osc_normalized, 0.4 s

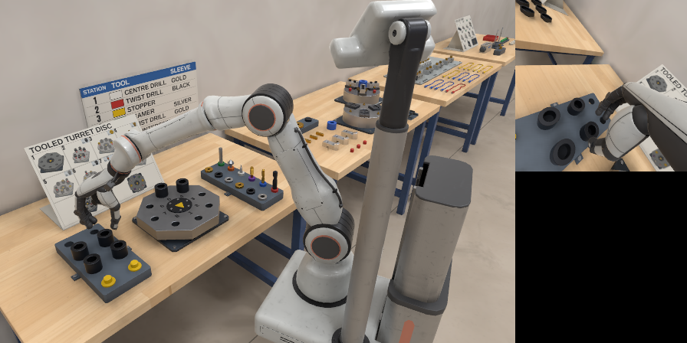R 727 141 112, -1 -1 -100, 97 25 -1, 54, tips 21 29 176, 34 104 178, 9 104 178, -14 57 94, -30 55 85. Base. Camera -131 803 855, 39 -78 -50, -89 -45 1

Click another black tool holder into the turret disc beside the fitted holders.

[0.000, -0.011, -0.248, 0.000, 0.000, 0.000, 0.21, 0.000, 0.000, 0.000, 0.000, 0.000, 0.000, 0.000, 0.000, 0.000, 0.000, 0.000, 0.000, 0.000, 0.000, 0.000, 0.000, 0.000, 0.000]
